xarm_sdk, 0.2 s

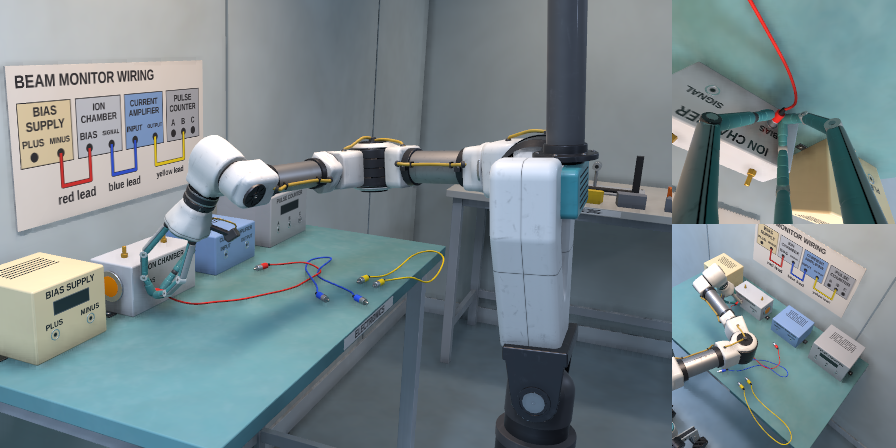R 712 20 44, 45 4 -89, -7 100 1, 8, tips 0 -23 197, 3 0 198, -5 0 200. Base. Camera -110 1046 525, 39 -88 -26, -91 -42 4
arm.set_servo_cartesian([712.3, 19.6, 43.7, 179.7, 27.1, -176.0])
arm.set_gripper_position(37)
arm.move_thumb(0.0, -22.5, 196.7)
arm.move_index(3.2, 0.5, 198.3)
arm.move_middle(-4.8, 0.3, 199.5)
base.move(0.0, 0.0, 0.0)

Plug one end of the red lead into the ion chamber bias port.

arm.set_servo_cartesian([713.9, 18.4, 43.1, 179.7, 27.2, -176.1])
arm.set_gripper_position(91)
arm.move_thumb(0.0, -36.5, 195.7)
arm.move_index(5.7, 2.7, 199.9)
arm.move_middle(-5.1, 3.2, 199.4)
base.move(-0.1, 0.1, 0.0)
